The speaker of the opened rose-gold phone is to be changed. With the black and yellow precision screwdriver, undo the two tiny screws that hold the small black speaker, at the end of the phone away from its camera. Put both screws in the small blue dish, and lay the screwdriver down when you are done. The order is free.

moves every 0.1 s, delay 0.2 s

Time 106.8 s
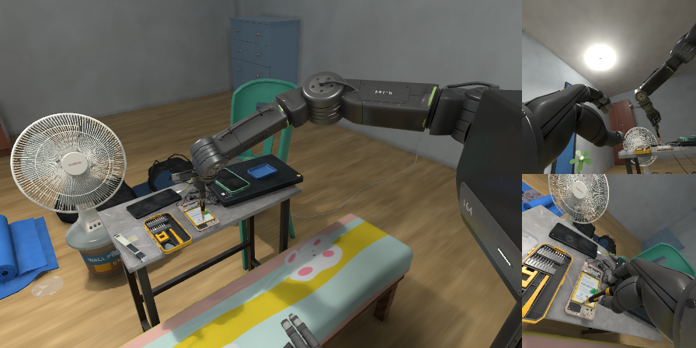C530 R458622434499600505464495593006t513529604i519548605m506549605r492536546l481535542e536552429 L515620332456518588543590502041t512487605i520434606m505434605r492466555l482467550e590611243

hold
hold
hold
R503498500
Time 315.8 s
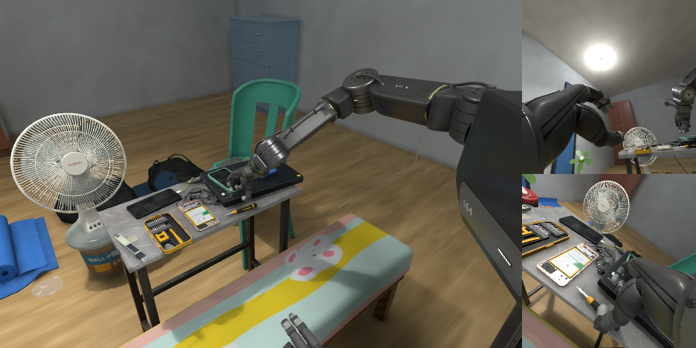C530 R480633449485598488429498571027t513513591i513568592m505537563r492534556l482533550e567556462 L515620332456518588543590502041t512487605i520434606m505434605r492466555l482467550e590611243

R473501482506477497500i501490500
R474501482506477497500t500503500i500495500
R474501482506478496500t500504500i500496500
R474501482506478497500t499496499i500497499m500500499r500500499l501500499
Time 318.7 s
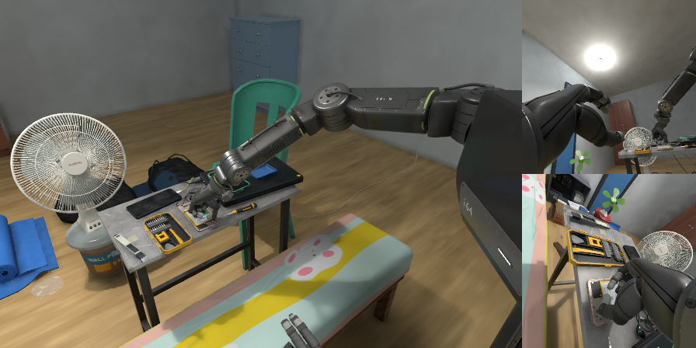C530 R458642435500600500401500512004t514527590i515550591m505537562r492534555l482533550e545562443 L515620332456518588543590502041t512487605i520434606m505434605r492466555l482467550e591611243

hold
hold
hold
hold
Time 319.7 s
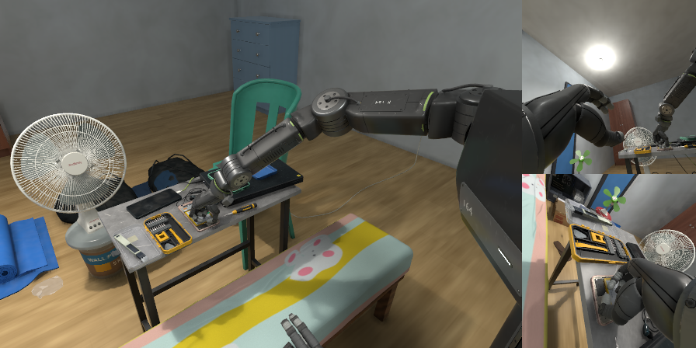C530 R458646435500600500401500512004t514527590i515550591m505537562r492534555l482533550e545564442 L515620332456518588543590502041t512487605i520434606m505434605r492466555l482467550e591611243

R501503500
R501503500i500501501
R501499500
Ri499501502
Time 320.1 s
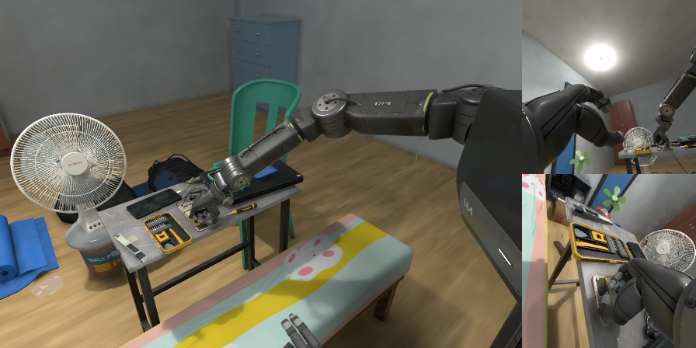C530 R458647435500600500401500512003t514527590i515550591m505537562r492534555l482533550e545565441 L515620332456518588543590502041t512487605i520434606m505434605r492466555l482467550e591611243

hold
Ri499502502
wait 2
Rt500503501i500497501
Rt500505500i500495500
Ri501495500
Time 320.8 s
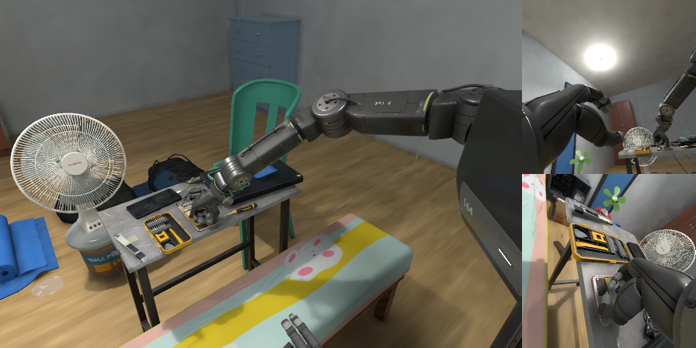C530 R458647435500600500401500512003t514527590i515550592m505537562r492534555l482533550e545565441 L515620332456518588543590502041t512487605i520434606m505434605r492466555l482467550e590611243

Rt500504500i501495500
Rt500503500i501496500
Rt500503500
Rt500504500i499500500
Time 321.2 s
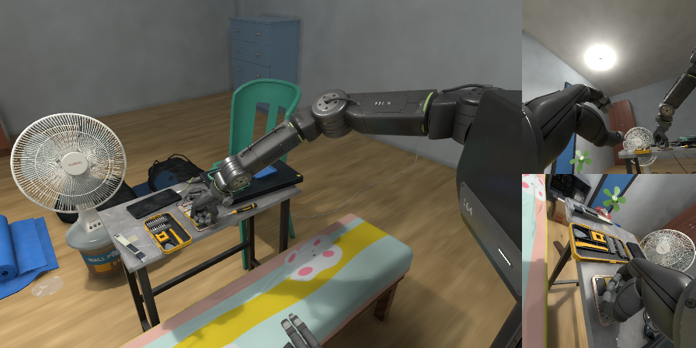C530 R457647435500600500401500512000t515532590i516545592m505537562r492534555l482533550e545565441 L515620332456518588543590502041t512487605i520434606m505434605r492466555l482467550e590611243

Rt500501499i500498499
Rt501503497i501495497m500500498r500500498l500500498
Rt501502498m500500497
Rr500500497l501500498
R501500499t500503498m500500497l501500498
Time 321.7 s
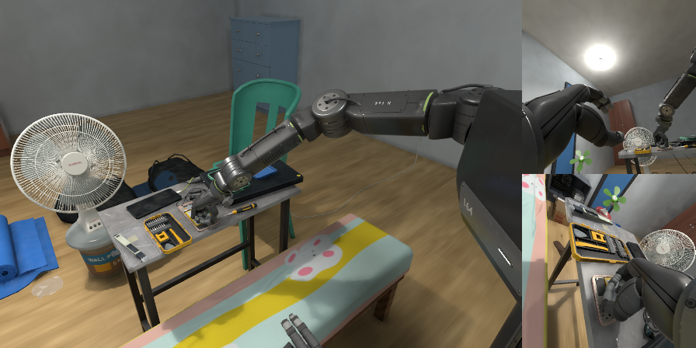C530 R458647435500600500401500512000t514534590i516543591m505537561r492534554l482533549e545565441 L515621332456518588543590502041t512487605i520434606m505434605r492466555l482467550e590611243

Rr500500498
Rm500500497r500500498l500500498
hold
Rm500500497r500500498l500501498
hold
R501499499
R501495499
R501491500t501504499i500497499m500501500r500501499l500501499
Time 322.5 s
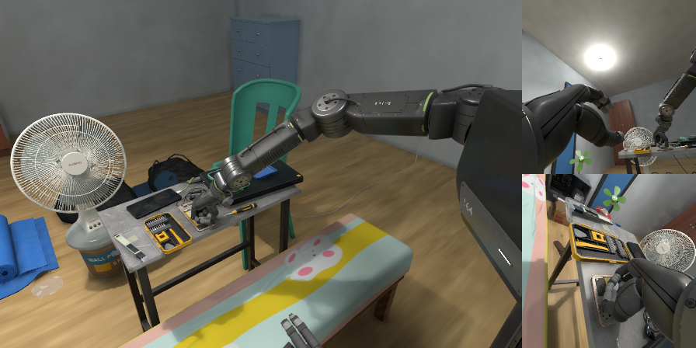C530 R458647435500600500401500512000t514533590i517543591m505537555r492534550l482534545e545565441 L515620332456518588543590502041t512487605i520434606m505434605r492466555l482467550e590611243

R501488500
R501486500
R501486499
R501488499t501504498i501496498r499501499
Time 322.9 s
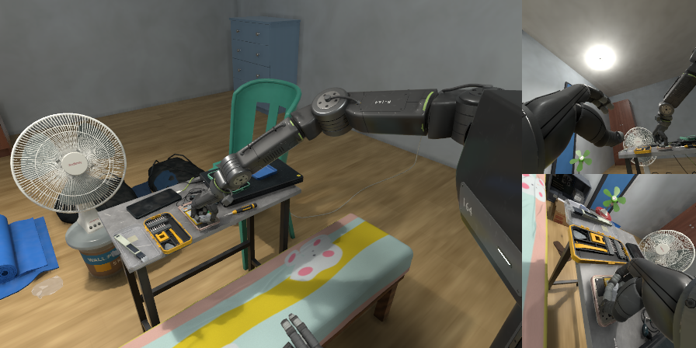C530 R458646435500600500401500512000t514533590i517543591m505537554r492534549l482534544e545564442 L515621332456518588543590502041t512487605i520434606m505434605r492466555l482467550e591611243

R501492500
Ri500496498
hold
hold
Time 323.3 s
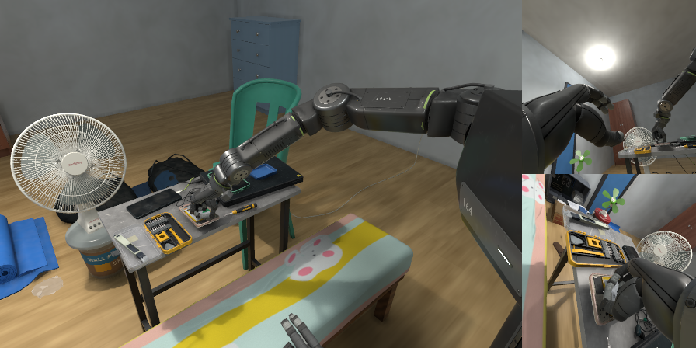C530 R458642435500600500401500512000t515534590i517542591m505538554r492535548l482535544e546562443 L515620332456518588543590502041t512487605i520434606m505434605r492466555l482467550e591611243

hold
hold
hold
R501502500
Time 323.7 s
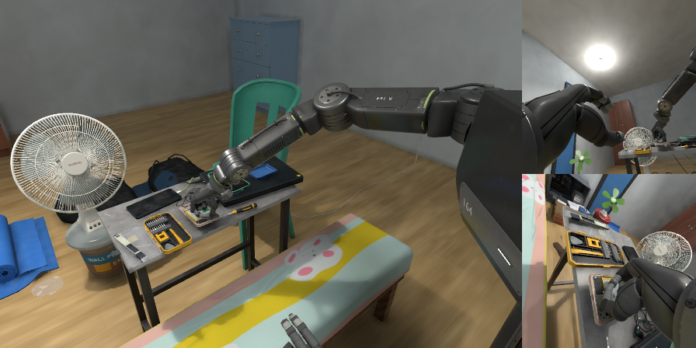C530 R458641435500600500401500512000t515534591i516542592m505538554r491535548l482535544e546561443 L515620332456518588543590502041t512487605i520434606m505434605r492466555l482467550e591611243

R501505499
R501507499
R501508499
R501508500
R501508500
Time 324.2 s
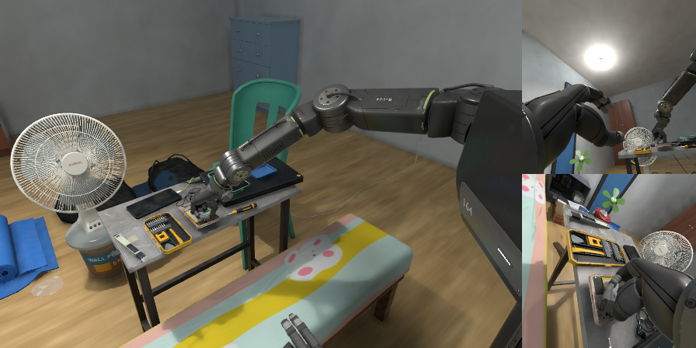C530 R458643435500600500401500512000t515534591i516542591m505538554r491535548l482535544e546562443 L515620332456518588543590502041t512487605i520434606m505434605r492466555l482467550e591611243

R501507500
R501506499
R501503500
R501502500
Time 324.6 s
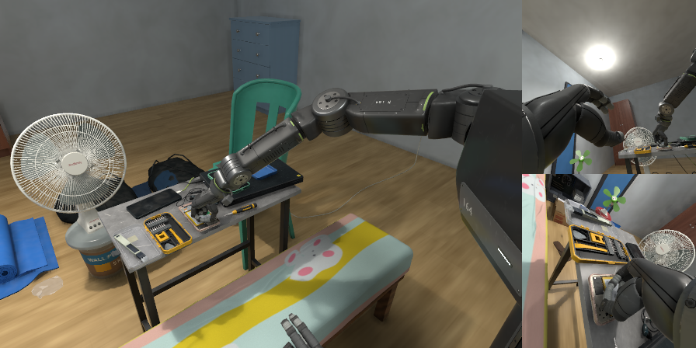C530 R458646435500600500401500512000t515534591i516542591m505538554r491535548l482535544e545565442 L515620332456518588543590502041t512487605i520434606m505434605r492466555l482467550e591611243

hold
hold
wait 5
R501499499500498500500
R501499499500490500500
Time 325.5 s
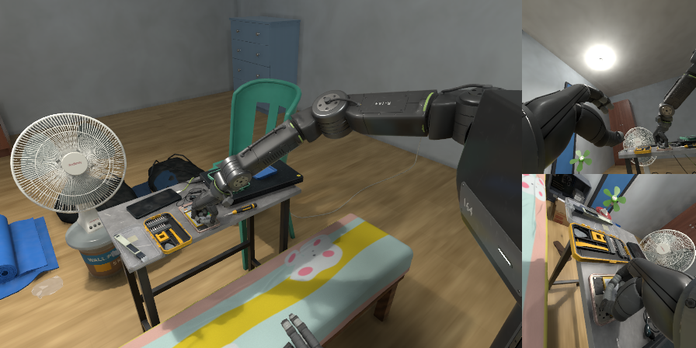C530 R457647435500600500401500512000t515534590i516542591m505538554r491535548l482535544e545565441 L515620332456518588543590502041t512487605i520434606m505434605r492466555l482467550e590611243

R501499499500481500500
R501499500500474500500
R500499500500471500500
R500499500500470501500
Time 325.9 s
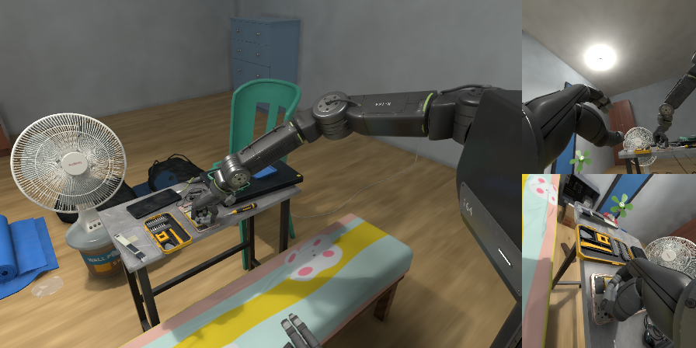C530 R458647434500600500400500499000t515534590i516542591m505538554r491535548l482535544e546566442 L515620332456518588543590502041t512487605i520434606m505434605r492466555l482467550e590611243

R500499499500470501500
R500499499500470501500
R501499499500471501500
R501499498499479501500
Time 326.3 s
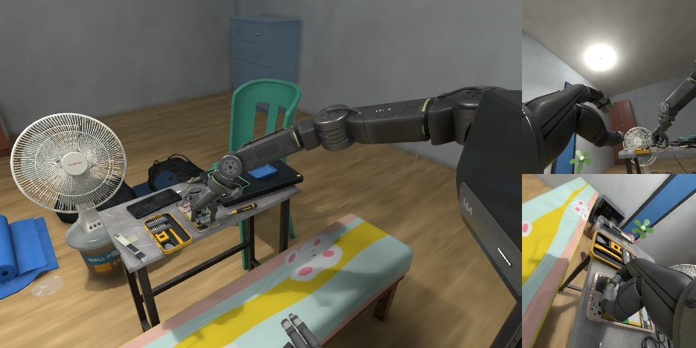C530 R457647435500600500406500466000t515534590i516542591m505538554r491535548l482535544e547574440 L515620332456518588543590502041t512487605i520434606m505434605r492466555l482467550e591611243

R502499498
R502498498
R502497499
R502496500
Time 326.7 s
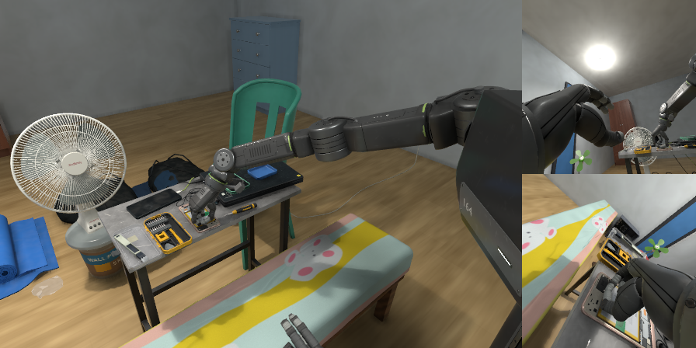C530 R457647434500600499416499446000t515534590i516542591m505538554r491535548l482535544e542577431 L515621332456518588543590502041t512487605i520434606m505434605r492466555l482467550e591611243

R501495500
hold
hold
hold
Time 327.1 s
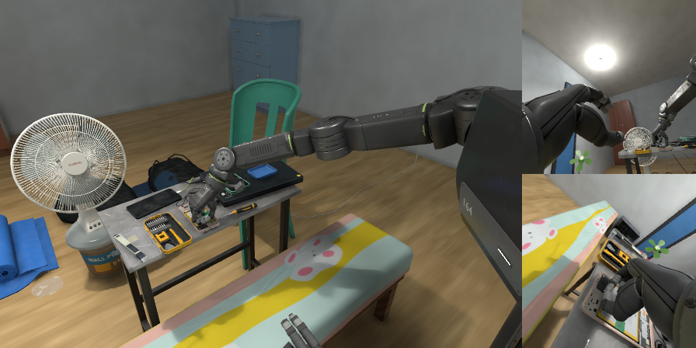C530 R457646434500600499416499445000t515534591i516542591m505538554r491535548l482535544e543577432 L515620332456518588543590502041t512487605i520434606m505434605r492466555l482467550e591611243

hold
hold
hold
R502497499
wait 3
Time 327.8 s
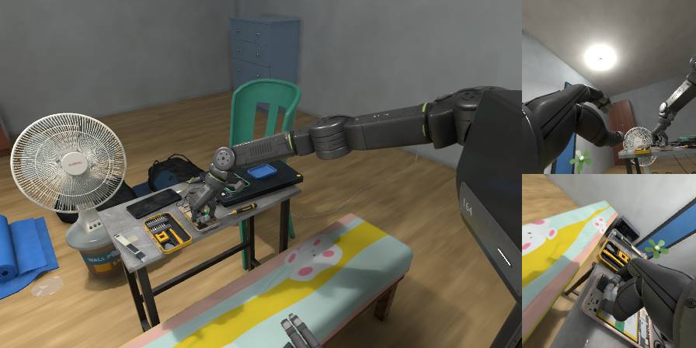C530 R457646434500600499416499446000t515534591i516542592m505538554r491535548l482535544e543577433 L515621332456518588543590502041t512487605i520434606m505434605r492466555l482467550e591611243

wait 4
R501501500
R501502500
R502503499
R502503499
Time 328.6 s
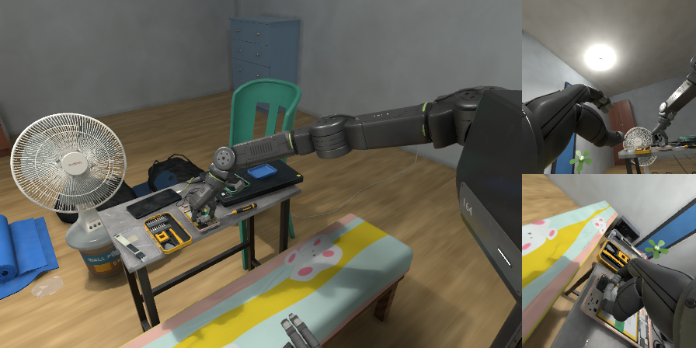C530 R457645434500600499416499445000t515534591i516542591m505538554r491535548l482535544e543577433 L515620332456518588543590502041t512487605i520434606m505434605r492466555l482467550e591611243

hold
hold
hold
hold
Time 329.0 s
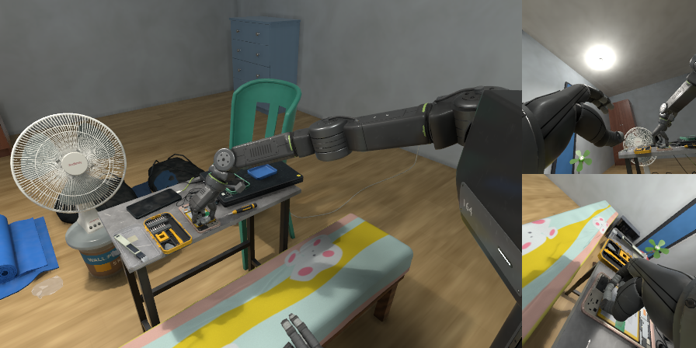C530 R457647434500600499416499445000t515534591i516542591m505538554r491535548l482535544e543577432 L515620332456518588543590502041t512487605i520434606m505434605r492466555l482467550e591611243

Rt500502498i500499498m500500501r500500501l500500501
Rt500498500i499505500m500500502r500499503l501498503
Rt500495500i499508500m500500505r500498506l500499503
Rt500495501i499507501m500499504
Rt500496500m500500503r500500504l500500502
Rm500500502r500500502
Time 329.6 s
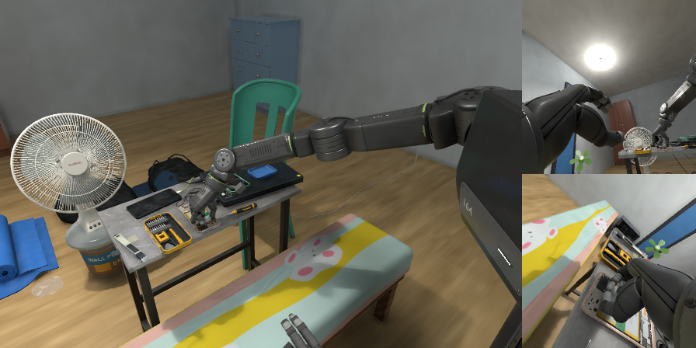C530 R457647434500600499416499445000t515531590i515548591m506537558r491534552l482533546e543577432 L515620332456518588543590502041t512487605i520434606m505434605r492466555l482467550e591611243

Ri500501500
Rm500500502r500500501l500500501
Rl500500501
R501498500l500500501
R501495500m500500501
R501490500l501500501
R501481500m500499501
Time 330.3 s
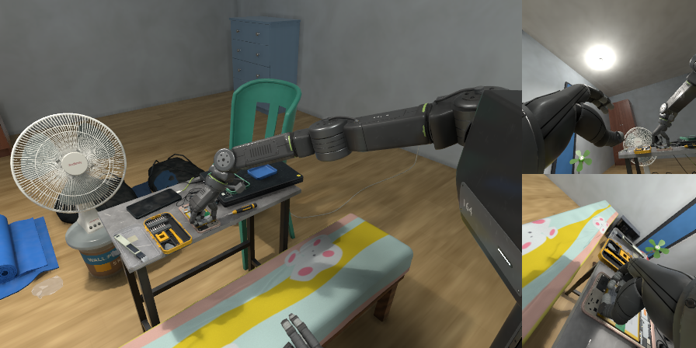C530 R457647434500600499416499445003t514528590i515551592m506537561r491534555l482533549e543577432 L515620332456518588543590502041t512487605i520434606m505434605r492466555l482467550e591611243

R502475500
R502479499
hold
R501495499500499500500
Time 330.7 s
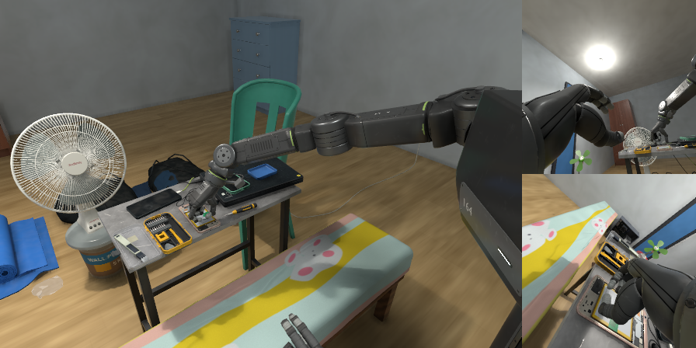C530 R457642434500600500416499446003t514528590i515551592m506536563r491534556l482533550e544575436 L515620332456518588543590502041t512487605i520434606m505434605r492466555l482467550e590611243

hold
hold
R501499500500500500500
hold
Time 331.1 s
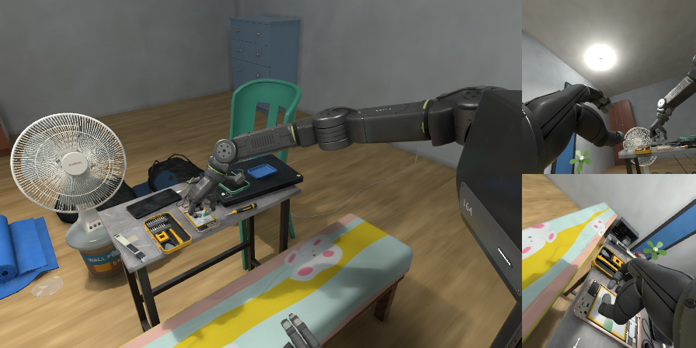C530 R457639434500600500416500445003t514528590i515551592m506536563r491534556l482533550e545573438 L515621332456518588543590502041t512487605i520434606m505434605r492466555l482467550e590611243

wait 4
R501497499e498495499 L501497500
R501490499e498488499 L501491500e499492500
R502481500e499481500 L501482500e499483500
R502472500e500474501 L501473499e500476500
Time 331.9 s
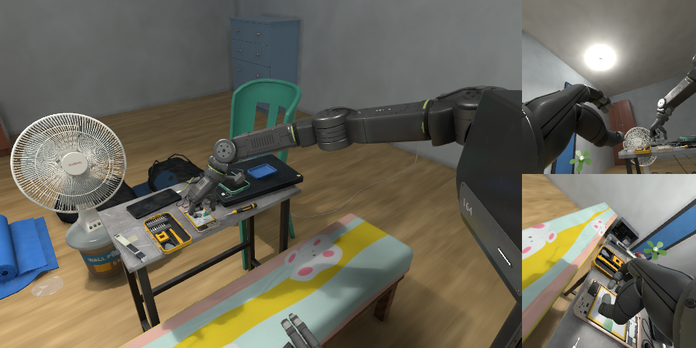C530 R457639434500600500416500445003t514528590i515551592m506536563r491534556l482533550e545573438 L515620332456518588543590502041t512487605i520434606m505434605r492466555l482467550e591611243

R502467500e501471502 L501467499e500472499
R501467499e500470501 L501468500e500472499
R501470499e499473499 L500471500e499473500
R501475499e498475497 L500475500e499474501
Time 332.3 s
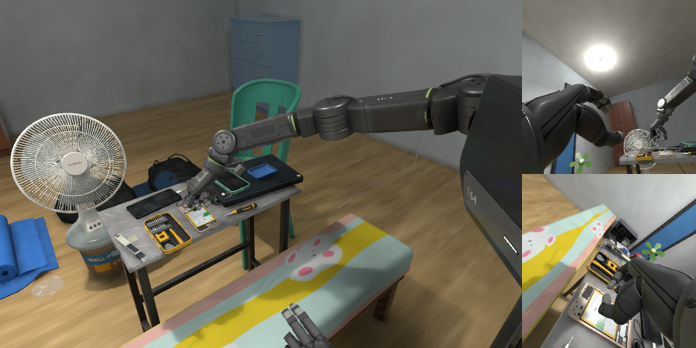C530 R457631434500600500417500445003t514528590i515551592m506536563r491534556l482533550e545565439 L515613332456518588543590502041t512487605i520434606m505434605r492466555l482467550e591604243

R501481499e497480494 L501481500e498477502
Le499486502
L501496500
hold
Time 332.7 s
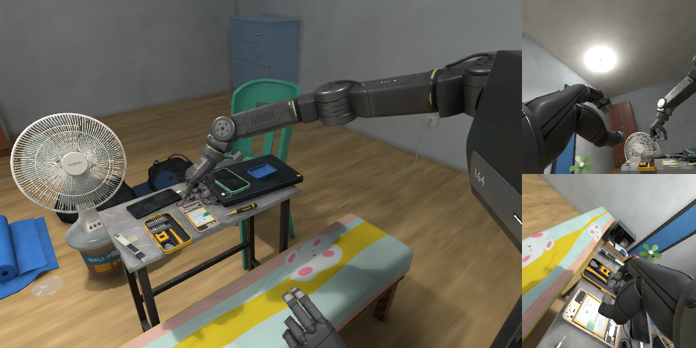C530 R457623434500600500416500445003t514528590i515551592m506536563r491534556l482533550e545556439 L515604332456518588543590502041t512487605i520434606m505434605r492466555l482467550e591595243

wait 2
Rt500498502i499503503
Rt500490510i498513511
Rt500477514i497527513
Rt500469511i499531508
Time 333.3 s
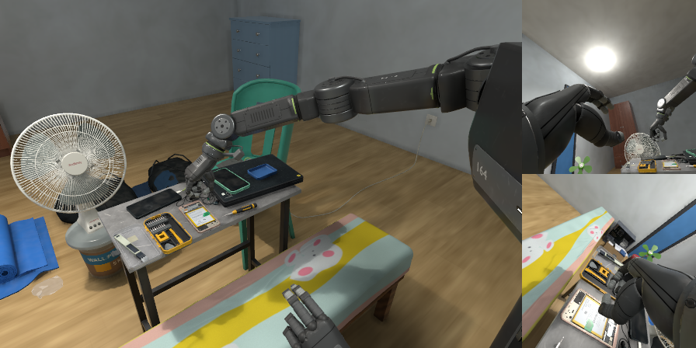C530 R457622434500600500416500445003t514528590i515551592m506536563r491534556l482533550e545555438 L515603332456518588543590502041t512487605i520434606m505434605r492466555l482467550e591594243

Rt499475504i500524501
Rt499484499
Rt498492498
Rt499496499
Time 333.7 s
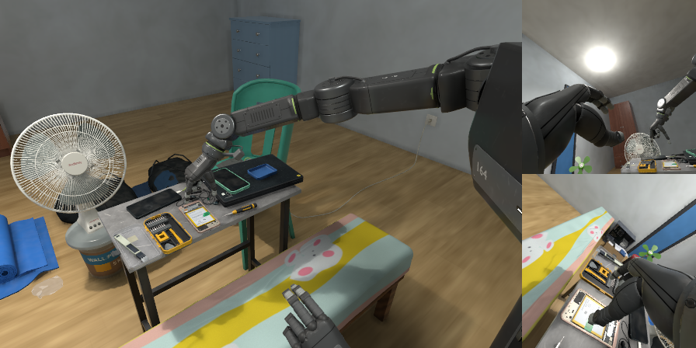C530 R457622434500600500416500445051t514497605i512586605m506536563r491534556l482533550e545555438 L515603332456518588543590502041t512487605i520434606m505434605r492466555l482467550e591594243

hold
R503499501500502500500t500508501i500495501
R507499504500507500500t500511501i500489501
R511500507499513500500t500511500i500488500
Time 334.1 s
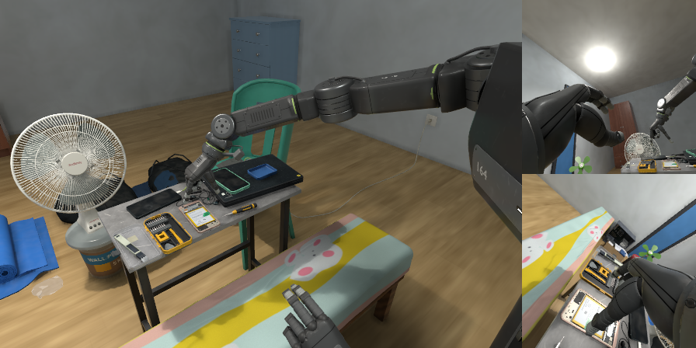C530 R457622434500600500416500445059t513490603i513587604m506536563r491534556l482533550e545555438 L515603332456518588543590502041t512487605i520434606m505434605r492466555l482467550e591594243

R516500508498518501500t500511500i500492499
R518500509498521501500t500512500i500492499
R520500510498522501500t500513500i500489500
R520500510497523500500t500511500i500488500
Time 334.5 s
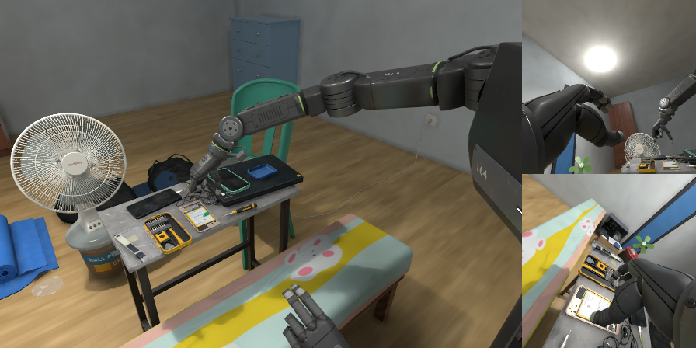C530 R460622437499600499409499459037t513505604i513573605m506536563r491534556l482533550e549553445 L515603332456518588543590502041t512487605i520434606m505434605r492466555l482467550e591594243

R520500510497523500500t500503500i500496500m500500499r500500499e513478517
R520500510497523501500t500497500i500499500m499500500r501500500
R520501510497523501500t500501500i500498500r501500500
R521501510497523501500i500496500r500500499
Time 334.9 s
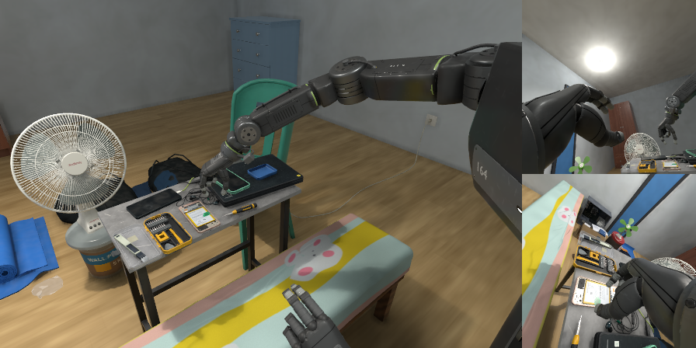C530 R467622440498600497401498484022t513515605i513563605m506536562r492534555l482533550e556547453 L515603332456518588543590502041t512487605i520434606m505434605r492466555l482467550e591594243

R520501510497523500500t500501500i500499500r499500500
R519500510497523500500t500502500i500498500
R519501510498523501500t500507499i500494499m501500499r500500499l500500499
R520501511498523501500t500501500i500499500m501500500r500500501l500499500
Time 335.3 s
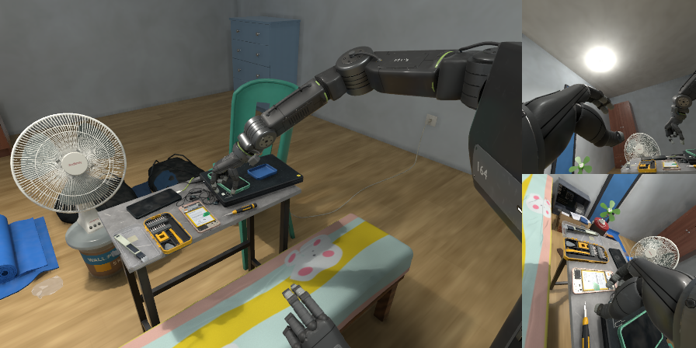C530 R472623443497600495400497507020t513516605i513561605m505536562r492534555l482533550e561543458 L515603332456518588543590502041t512487605i520434606m505434605r492466555l482467550e590593243

R521502512498524501500t499500500i500501500
R521503513498524501500t500498500r500500501l500500501
R522505513498523501500e512503506
R523506513498523501500
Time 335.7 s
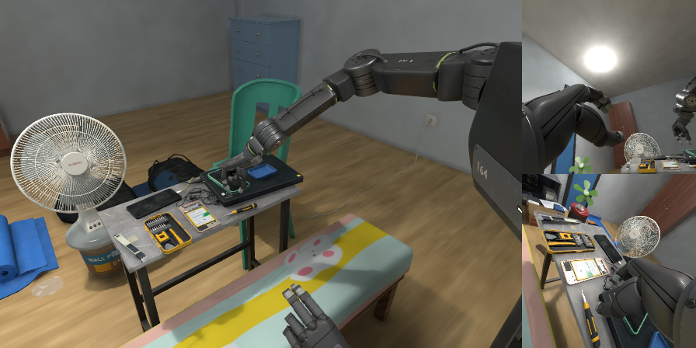C530 R480624448494600493407497537017t513518604i513560605m506536562r492534556l482532550e567544461 L515603332456518588543590502041t512487605i520434606m505434605r492466555l482467550e590593243

R523506513498523501500
R523506513498523500500
R523506513498523500500
R523506513498523500500
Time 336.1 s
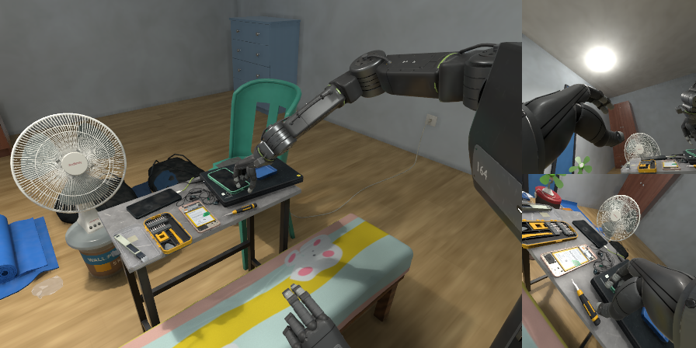C530 R487626452491599493420497560018t513518604i513560605m506536562r492534556l482533550e572546463 L515603332456518588543590502041t512487605i520434606m505434605r492466555l482467550e590594243

R523506512498522500500
R520505511498520500500
R517504509499516500500
R513503506499512500500
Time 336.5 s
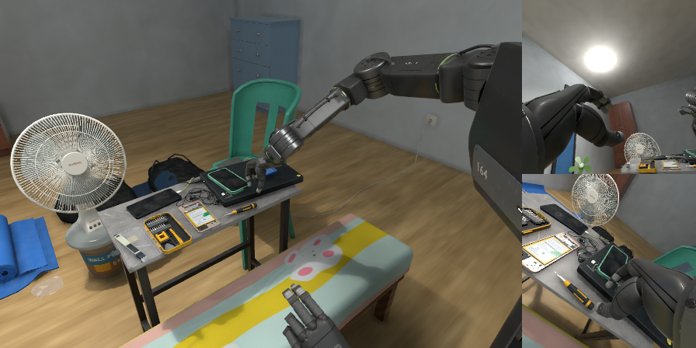C530 R493628456489599493436499577018t513518604i513560605m506536562r492534556l482533550e575547465 L515603332456518588543590502041t512487605i520434606m505434605r492466555l482467550e590594243

hold
hold
hold
hold
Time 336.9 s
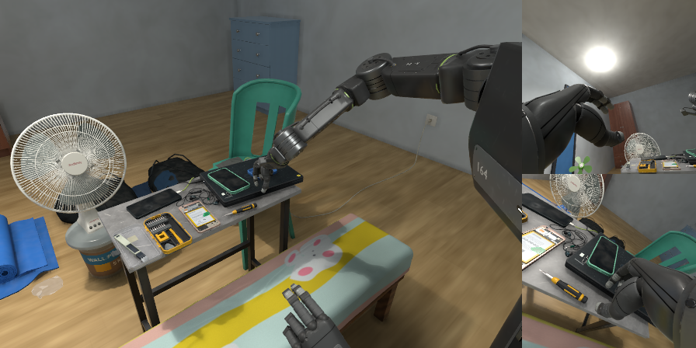C530 R498629459488599493450500586018t513518604i513560605m506536562r492534556l482533550e577548465 L515603332456518588543590502041t512487605i520434606m505434605r492466555l482467550e590594243

hold
hold
hold
R500500500
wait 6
R492507494
R484516490t500505499i500495499m500500499r500500499l500500499
R478523486t500502500i500499500m499500500e471514483
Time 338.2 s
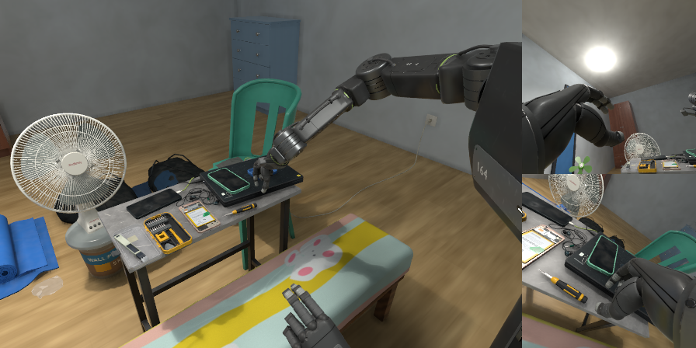C530 R498630459488599493450500586018t513518604i513560605m506536562r492534556l482533550e577548465 L515603332456518588543590502041t512487605i520434606m505434605r492466555l482467550e590594243

R477526486t500502500i500499500e471515481
R484527489t500505499i500495499m500500499r500500498l500500499e476515482
R492526494t500499500i500501500m500501500r500500501l500500501
R497518497t500503500i500497500r500501500l501500500
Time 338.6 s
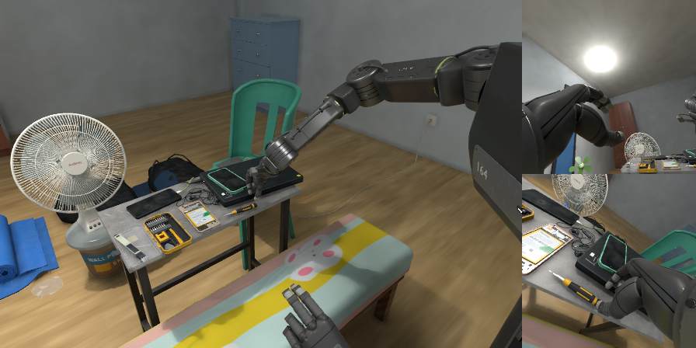C530 R491636456488599493450500586014t513520604i513559605m505536562r492534555l482533549e569552461 L515603332456518588543590502041t512487605i520434606m505434605r492466555l482467550e590594243

Rt500499501i500501501r500500501l501500501
Rt500502500i500498500
Rt500499500i500501500
R501500500500499500500t500499500
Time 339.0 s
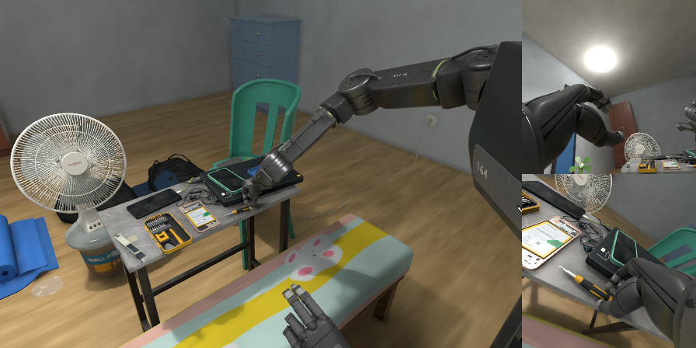C530 R489643454488599493450500586012t513522604i513556605m505537562r492534555l482533550e565556457 L515603332456518588543590502041t512487605i520434606m505434605r492466555l482467550e590593243

hold
R501499500
hold
R500499499
R500501499
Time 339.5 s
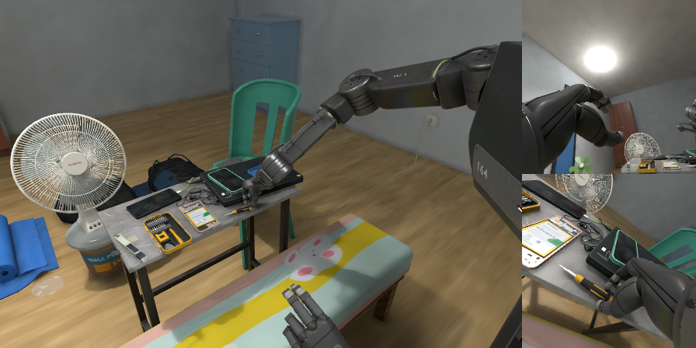C530 R489644454488599493449500586013t513521604i513557605m505537562r492534555l483533550e565556457 L515603332456518588543590502041t512487605i520434606m505434605r492466555l482467550e590593243

R501503500
R501503500
R501503500
R501503499
R501503499
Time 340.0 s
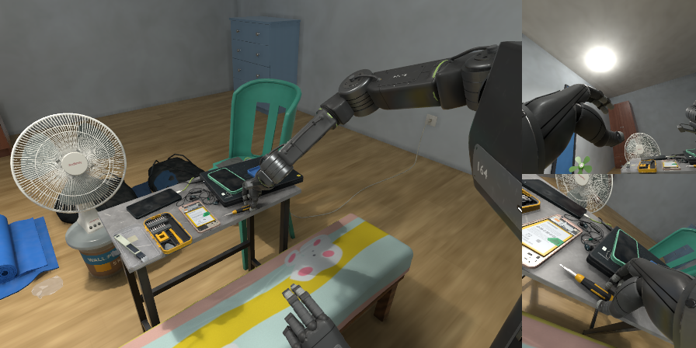C530 R489644454488599493449500586013t513521604i513557605m505537562r492534555l483533550e565556457 L515603332456518588543590502041t512487605i520434606m505434605r492466555l482467550e590593243

hold
R500504499i499500500
R500505500
R501499500i499500501
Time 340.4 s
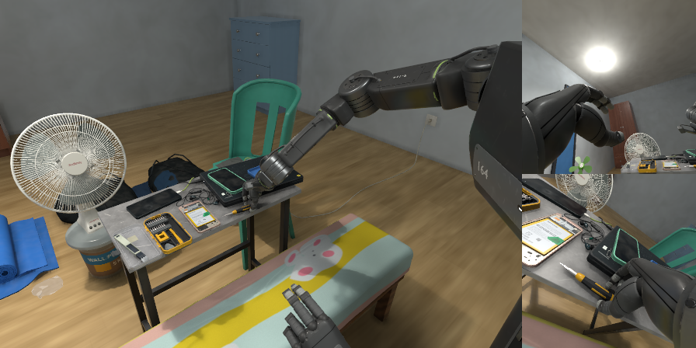C530 R489645454488599493449500586013t513521604i513558605m505537562r492534555l483533550e565557456 L515603332456518588543590502041t512487605i520434606m505434605r492466555l482467550e590593243

hold
hold
R501500500
Ri500501500
